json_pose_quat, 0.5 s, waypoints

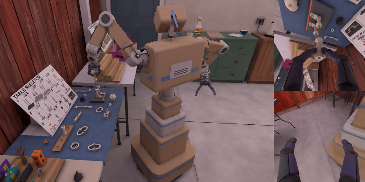R -113 -325 54, -65 56 -51, 74 62 -26, 126, tips 0 -74 146, 0 74 147. L 359 461 237, 50 -9 -86, 16 99 -1, 9, tips 0 13 145, 0 -13 146. Base. Camera -928 819 881, 74 -43 -53, -51 -86 -1
{"right": {"position": [-0.113, -0.325, 0.054], "rotation": [0.485, -0.424, -0.758, -0.100], "gripper": 0.126, "thumb": [0.000, -0.074, 0.146], "index": [0.000, 0.074, 0.147]}, "left": {"position": [0.359, 0.461, 0.237], "rotation": [0.259, 0.075, 0.963, -0.026], "gripper": 0.009, "thumb": [0.000, 0.013, 0.145], "index": [0.000, -0.013, 0.146]}, "base": [0.000, 0.000, 0.000]}

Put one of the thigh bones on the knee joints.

{"right": {"position": [-0.113, -0.324, 0.054], "rotation": [0.483, -0.423, -0.760, -0.099]}, "left": {"position": [0.358, 0.461, 0.231], "rotation": [0.262, 0.074, 0.962, -0.030], "gripper": 0.000, "thumb": [0.000, 0.001, 0.140], "index": [0.000, 0.005, 0.138]}, "base": [0.000, 0.000, 0.001]}
